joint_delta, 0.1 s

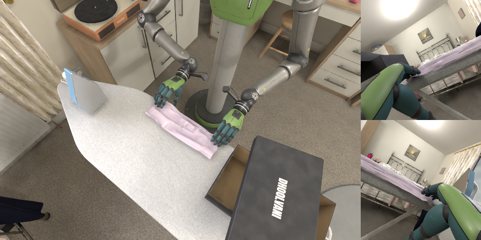R joints 35 31 -84 104 -45 -79 108, 537 -81 851, 72 3 -70, 69 -18 70, 96, tips 15 -12 123, 21 106 124, 4 106 125, -13 106 122, -28 104 102. L joints -3 21 -19 103 -36 -18 64, 568 178 851, 70 -19 -69, -71 -4 -71, 96, tips 15 12 123, 21 -106 124, 4 -107 125, -12 -107 122, -28 -105 102. Camera 900 217 1588, -39 -25 -89, -51 86 -2

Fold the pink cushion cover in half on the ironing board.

R492502498510497492498492t500500500i500500500m500492501r500499500l500499500 L479502506517499499499500t500500501i500500500m500507501r500501499l500501500
